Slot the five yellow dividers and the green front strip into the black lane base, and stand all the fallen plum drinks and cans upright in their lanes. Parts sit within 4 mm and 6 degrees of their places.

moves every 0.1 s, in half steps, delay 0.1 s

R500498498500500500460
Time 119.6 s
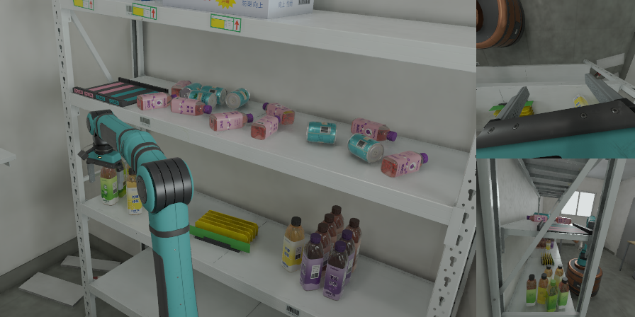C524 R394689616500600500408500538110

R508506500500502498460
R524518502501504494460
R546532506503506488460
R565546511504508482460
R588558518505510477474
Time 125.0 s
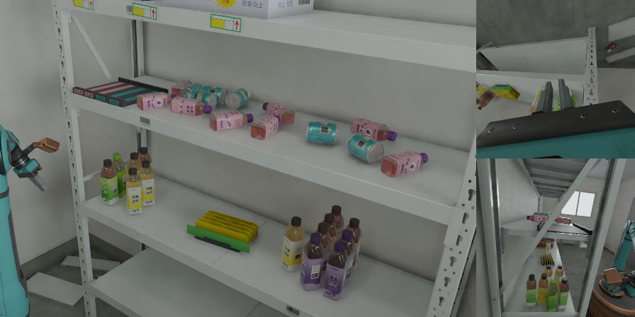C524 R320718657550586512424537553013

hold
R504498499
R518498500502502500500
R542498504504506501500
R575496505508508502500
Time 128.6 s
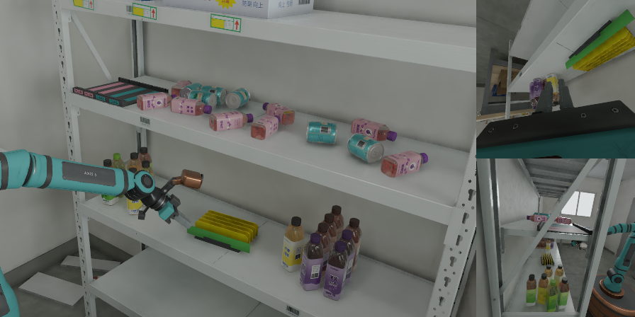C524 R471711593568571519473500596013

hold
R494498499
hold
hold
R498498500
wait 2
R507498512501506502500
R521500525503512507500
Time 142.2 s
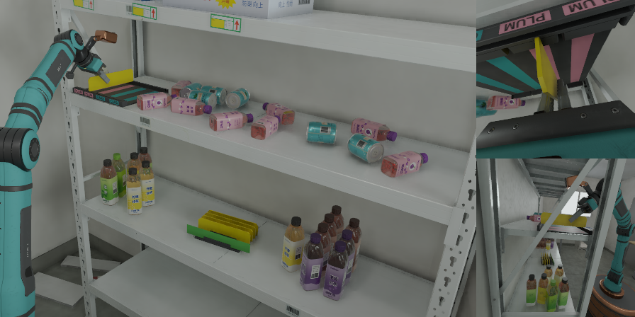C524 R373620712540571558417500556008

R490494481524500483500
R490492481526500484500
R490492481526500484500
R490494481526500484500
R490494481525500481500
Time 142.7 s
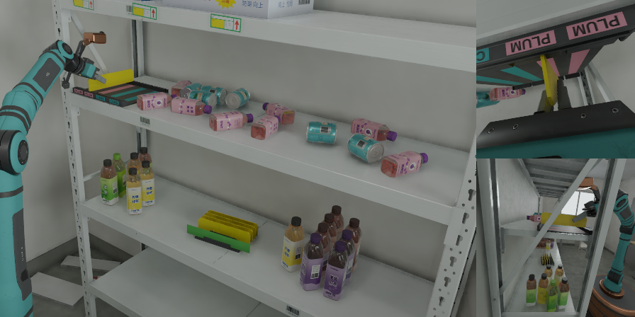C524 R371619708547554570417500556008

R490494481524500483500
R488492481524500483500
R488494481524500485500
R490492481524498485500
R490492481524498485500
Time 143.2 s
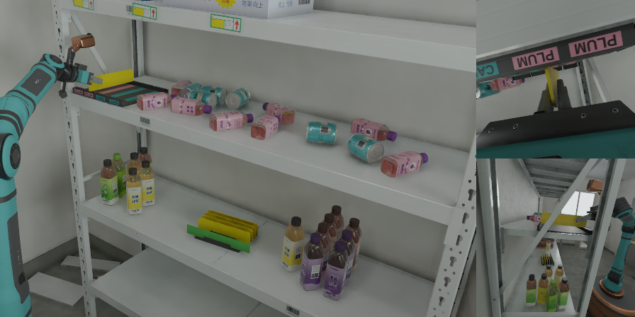C524 R369618705553534578417500556008

R492492482522500485500
R490494479522500485500
R492496482520500486500
R494494482517500488500
R495494487514500491500
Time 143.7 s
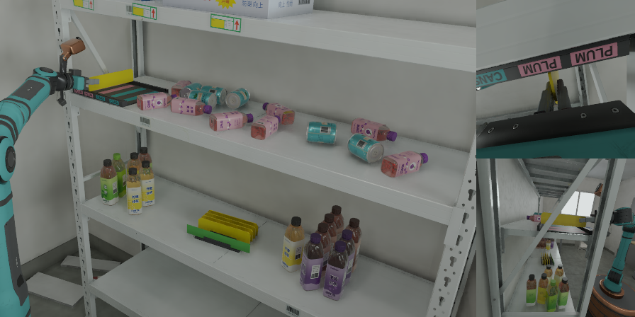C524 R367617702555516582417500556008

hold
hold
hold
hold
R501496496500500500492
hold
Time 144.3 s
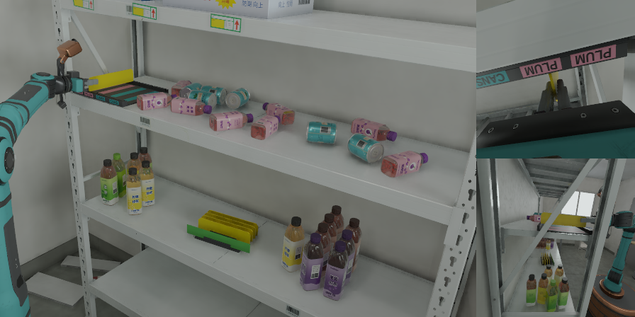C524 R366617701556510582417500556008

hold
hold
hold
R500488498
R496482501
R483482510501500502500
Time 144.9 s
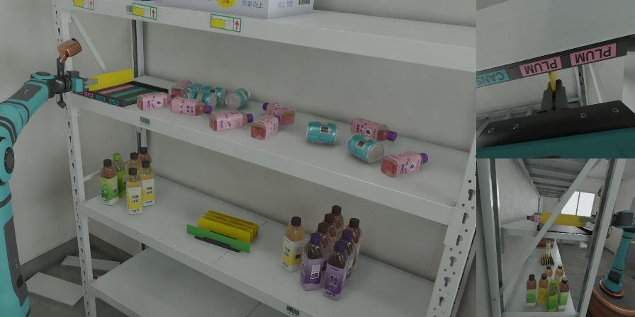C524 R366616701556510582417500556003

R470488522
R458494531501500502500
R451498536503500503500
R448498537503500503500
R448498539503500503500
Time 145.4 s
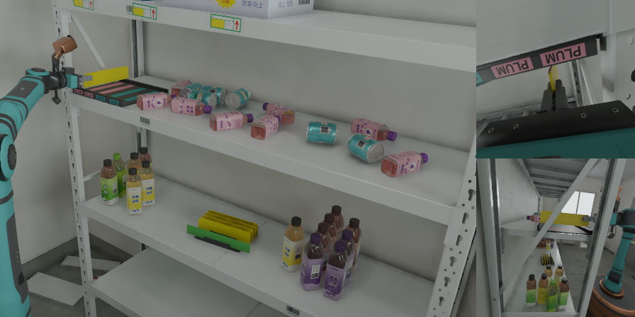C524 R359615706556511582417498556003

R455498535503500503500
R461496528
R474496516
hold
hold
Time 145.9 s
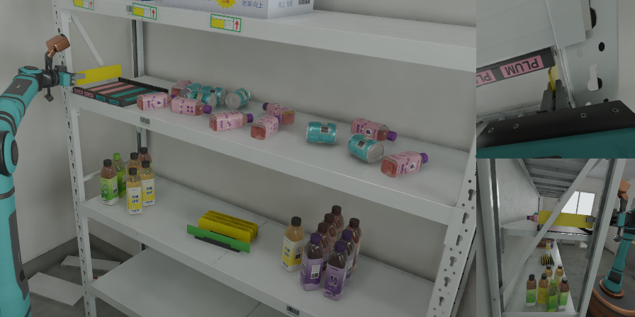C524 R350615713556510582417496556003

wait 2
R500500498
R500504500501500502500
R502508500
R502510499
R503512497
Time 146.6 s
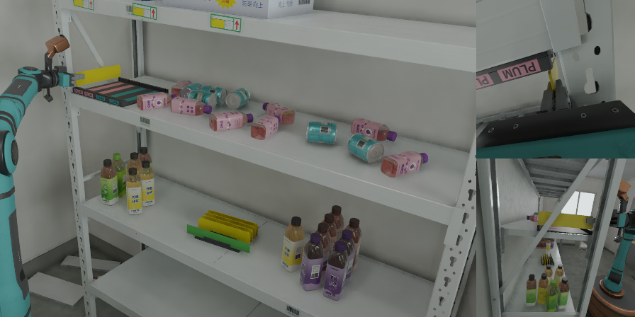C524 R349616714555511583417495556003

R503514497
R500516498
R500518500
R500514498
R500506498
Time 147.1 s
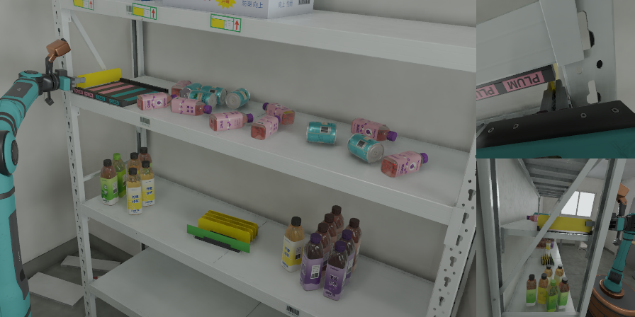C524 R350620714556510582417495556003

hold
hold
R500498498498500501514
R501498496500500500506
R497498497
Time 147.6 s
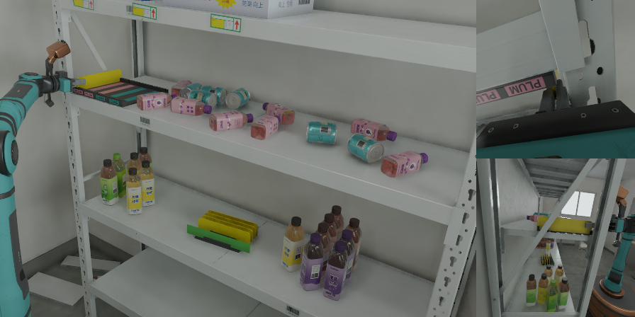C524 R350621714556510582418495557012

R487496487500500500500
R483492467
R475490455
R474488451
R483488451501502502500
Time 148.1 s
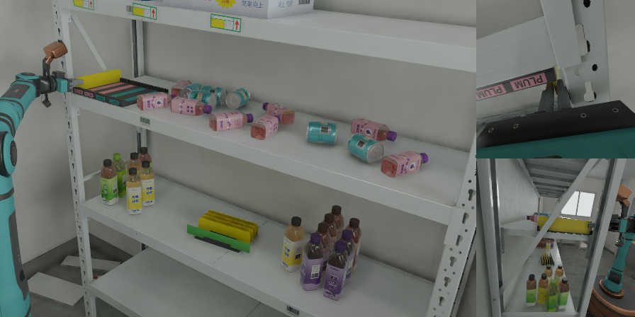C524 R347621710555510583417496556008

R493488449501506506500
R517486442503512513500
R542486434504520517500
R572490420506530526500
R589500408507538532500
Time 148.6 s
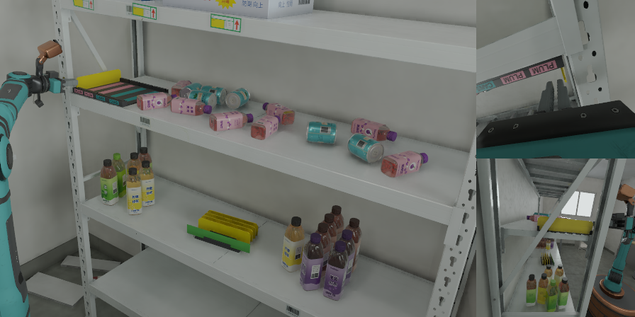C524 R347619699559512579421490561008

R597516399506544538500
R600534398503546542500
R591556406500546543500
R581574416498544543500
R570590428495542538500
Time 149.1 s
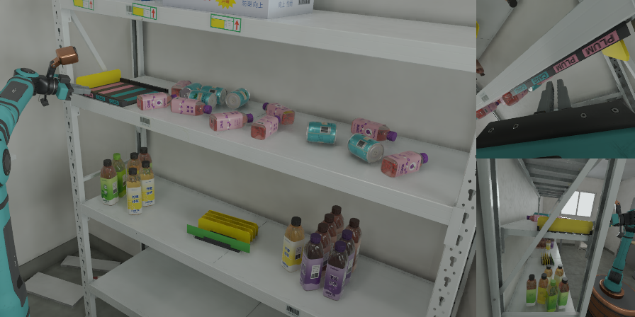C524 R367623680574528561447469579008

R562602434493540537500
R556614443490540535500
R555622449490540535500
R554634455488542534500
R557642456488542534500
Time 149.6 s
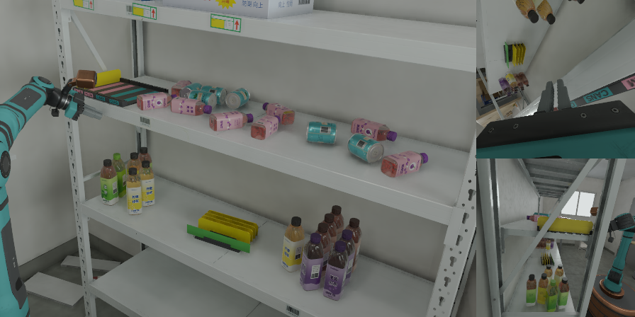C524 R380645668578551537481463591008

R557650460486542532500
R556652462486542532500
R558652464485540527500
R564646461484536525500
R570636463482532523500
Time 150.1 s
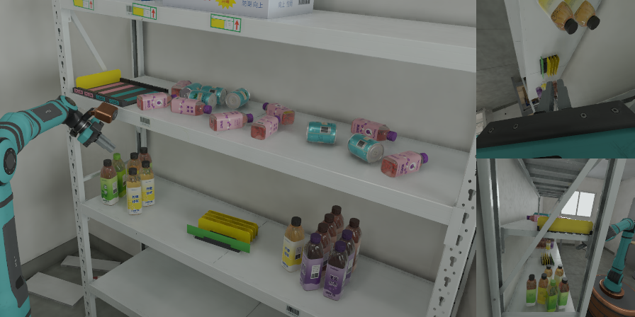C524 R392676660571570509517471594008

R578624465483526521500
R590612474483522519500
R604604485484516517500
R628588499487512513500
R646572509489508512500
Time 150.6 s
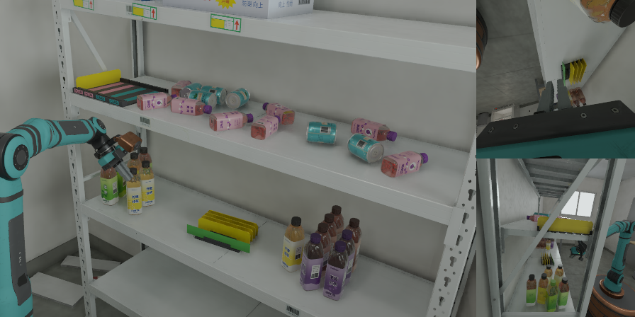C524 R409703654559580488537486592008

R655556511493506511500
R660546510496504509500
R662540500496502507500
R664538491498500508500
R664538484499500506500
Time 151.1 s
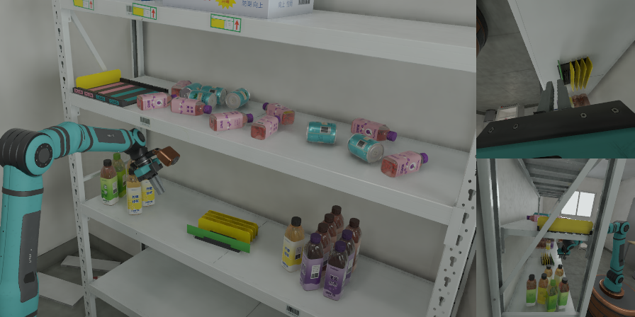C524 R441717656551584480543495590008

R661538478499500506500
R658536475499500504500
R652536472499498504500
R641532469500498502500
R626528470500498502500
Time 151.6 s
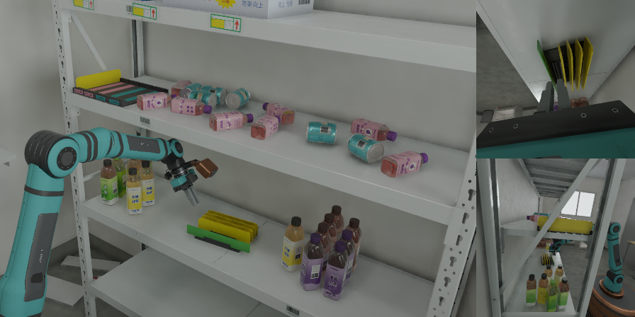C524 R474725652546586479543499590008

R599532472
R573536478
R543542483
R521540490
R505528495
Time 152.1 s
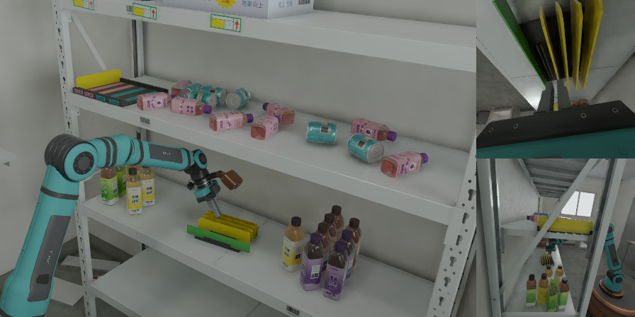C524 R495734647545587479542500591008

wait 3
R498496500
hold
R498496501
R496496501
hold
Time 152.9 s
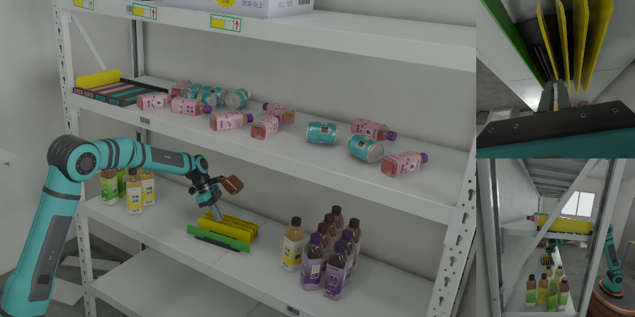C524 R496738646546586479542500591008

hold
hold
R499510504500502502505
R500524508
R500534508
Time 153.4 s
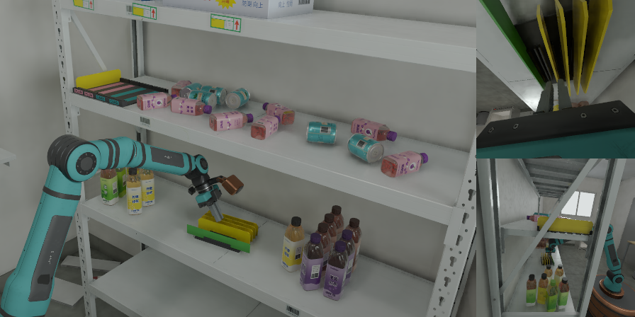C524 R496738647545587479543500590013

R497534503500502500500
R496534499
R498534500
R500534500
R500530500
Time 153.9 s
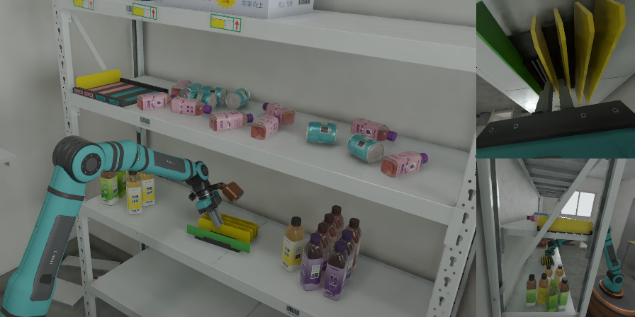C524 R496746648545587478544500590013

R499520498
hold
hold
hold
R498496500500500500487
hold
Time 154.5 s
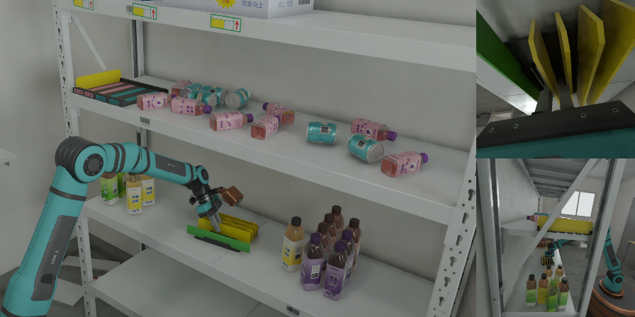C524 R496750648544587478544500590013

hold
hold
R498494500
R498482500
R499468498
R499456498
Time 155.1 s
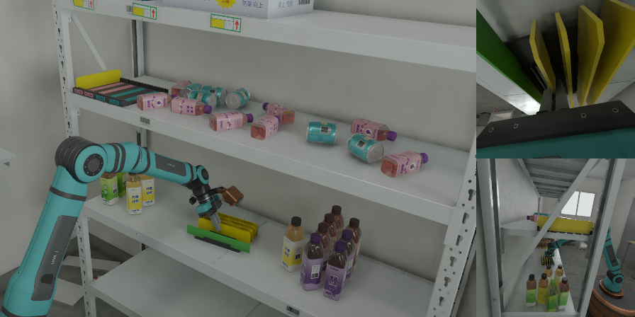C524 R496750648544587478544501590003

R499456498
R499468498
hold
hold
hold
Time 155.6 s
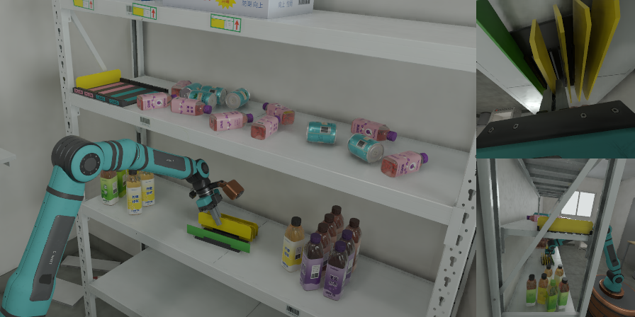C524 R496743648544587478544500590003

R492478500
R480460499
R453450497498500501500
R425450497495500503500
R390454495492500506500
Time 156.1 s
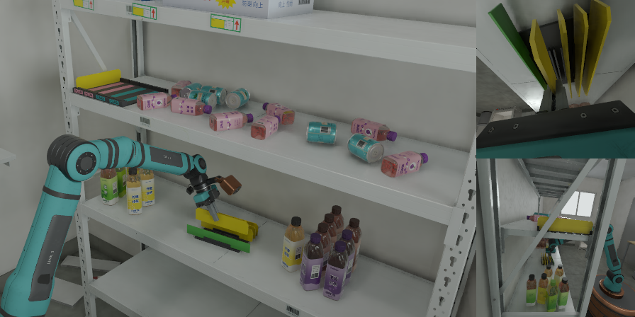C524 R492737647544587478544501590003

R362456493490500508500
R344454482488502509500
R333454476485502511500
R328456471485502511500
R329458469485500511500
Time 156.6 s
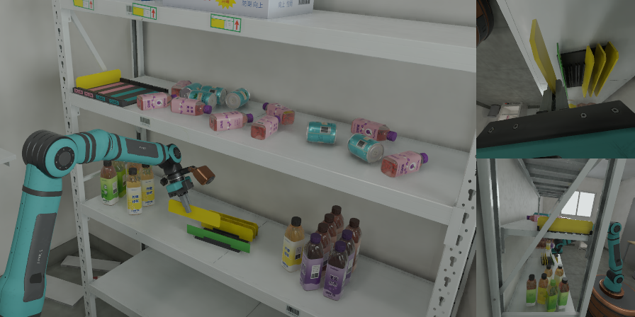C524 R462728645539587471544510589003

R332458463487500511500
R336454456487500511500
R339444452488500509500
R341434453488500507500
R352422458490500506500
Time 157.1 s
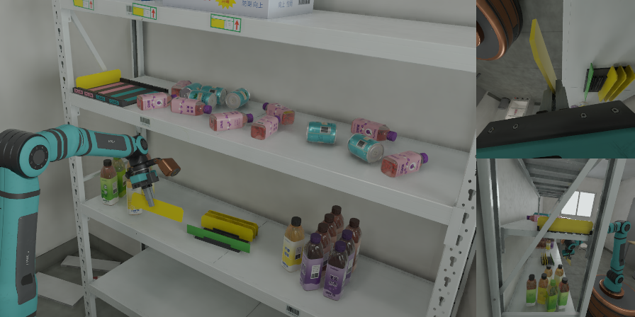C524 R428719636534586463542521588003

R367412463494498507500
R391404473
R409396483501498502500
R427386495506498501500
R438374502508496500500
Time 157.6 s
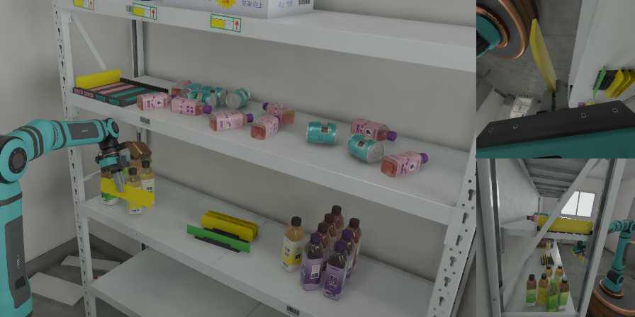C524 R403700631533586461541524588003

R445356516510492500500
R451342528512488501500
R455334533515486499500
R459334534516482500500
R463334535516480500500
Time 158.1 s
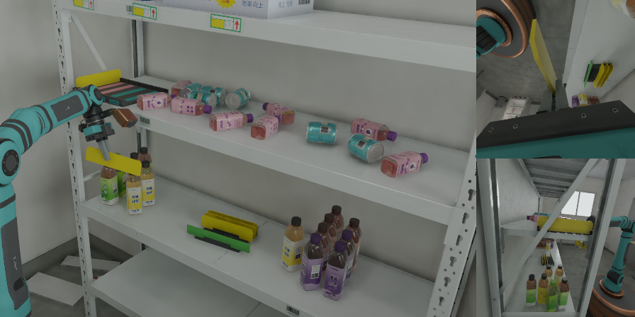C524 R392669635536589471534517593003

R465334537516476500500
R466334539516472500500
R466336539516468500500
R463344543517466498500
R464358551517464498500
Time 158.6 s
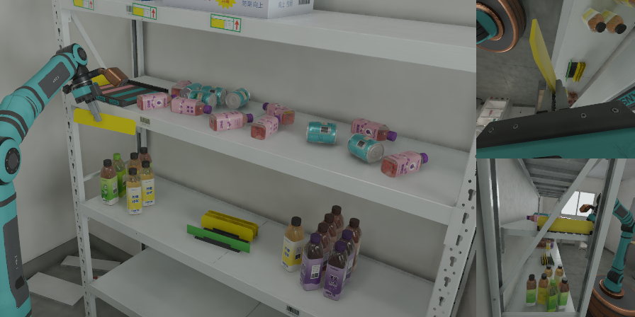C524 R385635643539591489515505599003

R465380562515460497500
R472404576513458497500
R475428591512454494500
R475446607510452494500
R477466628508448492500
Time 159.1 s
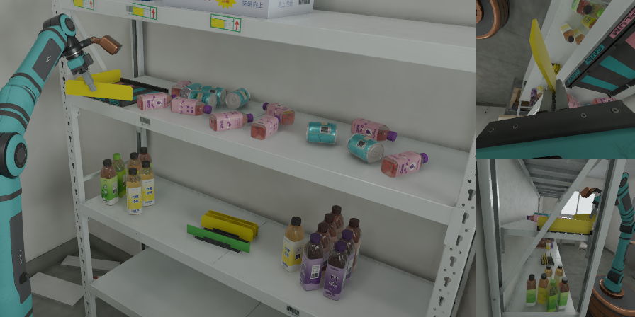C524 R378613658541590510486496599003

R478482647504444491500
R481502662502442490500
R484516667500442490500
R490524660500446490500
R492528648500450492500
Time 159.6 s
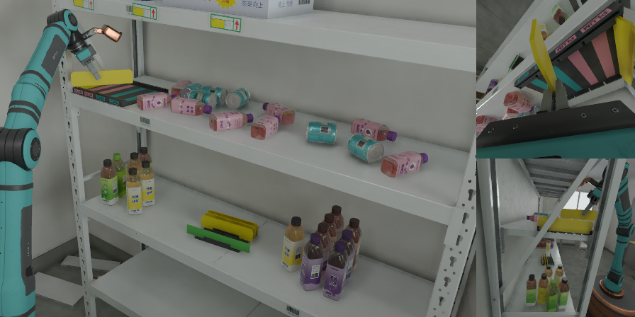C524 R373611690540588527448497585003

R497528631499452494500
R498524615501454496500
R500512590500458498500
R497502567502464500500
R499504541502474500500
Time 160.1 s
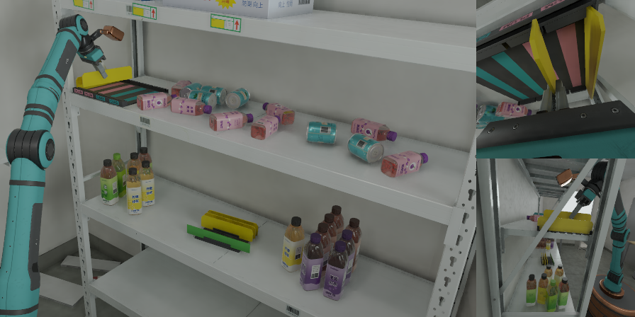C524 R371616715532587538423501563003

R499512520
R501512506502494500500
hold
hold
hold
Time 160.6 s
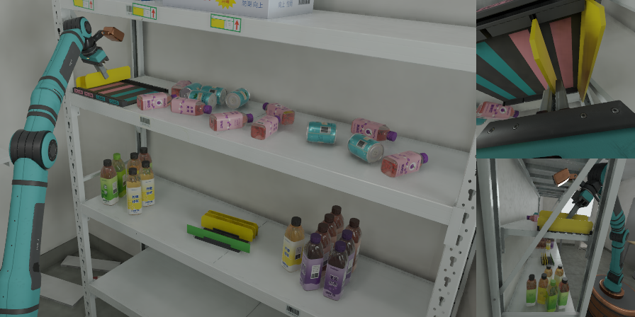C524 R371618719528587542417500556003

R503498497
hold
hold
hold
R503498495
R506498493
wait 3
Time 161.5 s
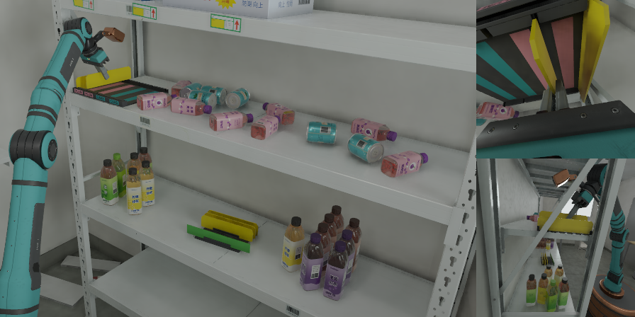C524 R372618719528587541417500556003

R499500496
R499504496
R499508496
R501508496
R501512496
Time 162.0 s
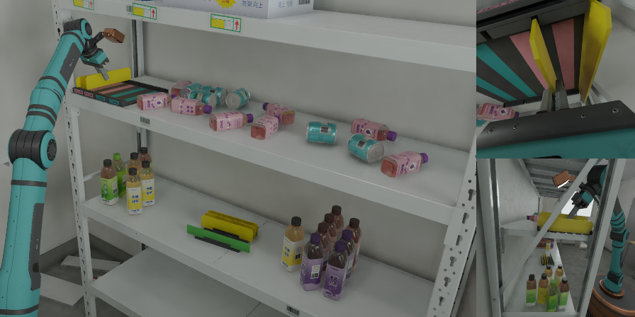C524 R371620719528587541417500556003

R503514495
R503516495
R503516495
R503510497
R501504496500500498500
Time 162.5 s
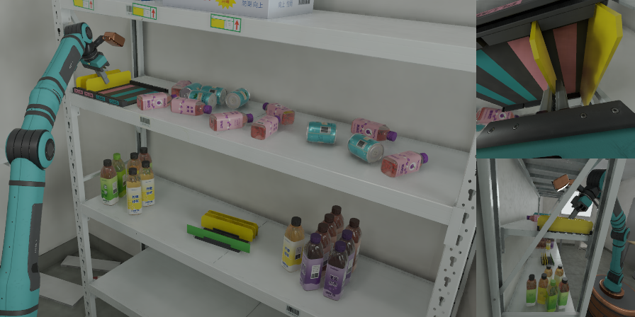C524 R371623718528587542417499556003

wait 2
R503498497
hold
R503498497500500498514
R503498497500500498510
hold
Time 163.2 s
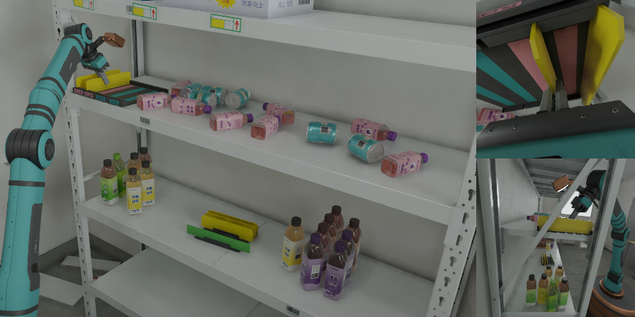C524 R371624718528587541417500556009

hold
R498488491
R491474484
R485460474
R482450469
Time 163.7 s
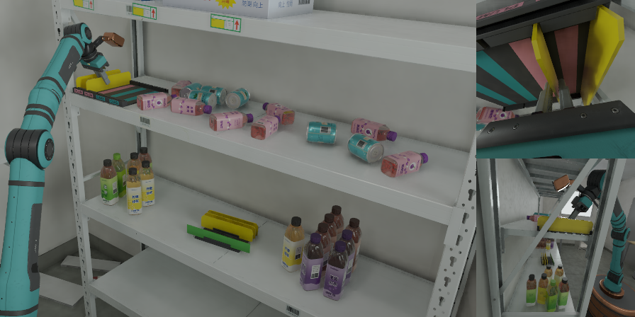C524 R371623718529586541417501556013

R484450461502504500500
R487452450503510503500
R493458433505518505500
R500468412504528507500
R508484393504540509500
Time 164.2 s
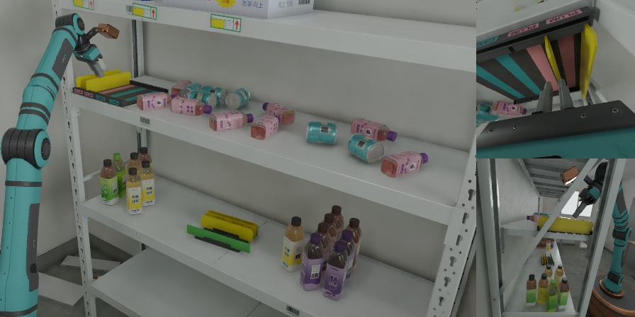C524 R368613709530586541420499560013

R517504375501552513500
R523526364498560516500
R528546361494564517500
R531566366490566516500
R534582372488566516500
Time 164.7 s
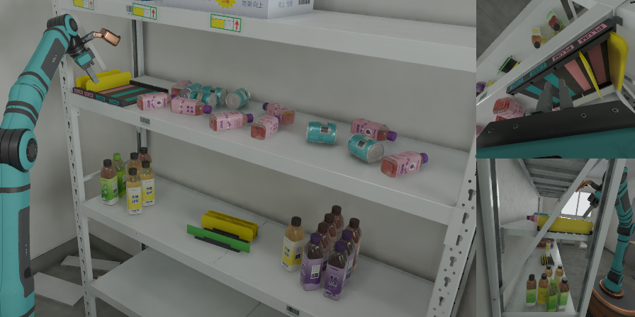C524 R371615684534589530447492585013

R535596383485564513500
R537608392484562509500
R538618398482560506500
R535624403483558504500
R532628407481554502500
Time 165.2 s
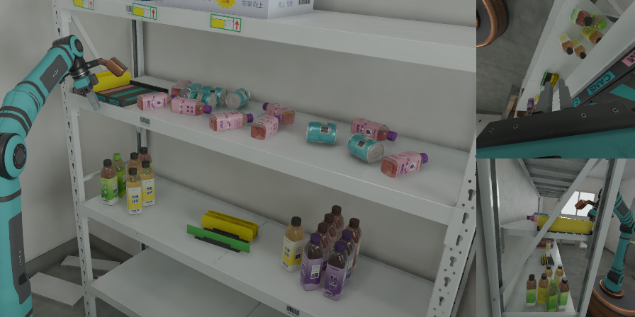C524 R379636661535594506492497600013

R530630413480550499500
R531634421480544497500
R528640431480538497500
R532646440480530497500
R534652448480524499500
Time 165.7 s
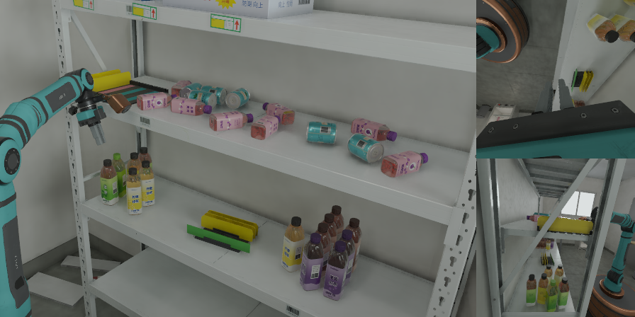C524 R385664643533593481527510596013

R544652459480518499500
R553644467482512500500
R559626477486508499500
R565608484490504500500
R575596497492502500500
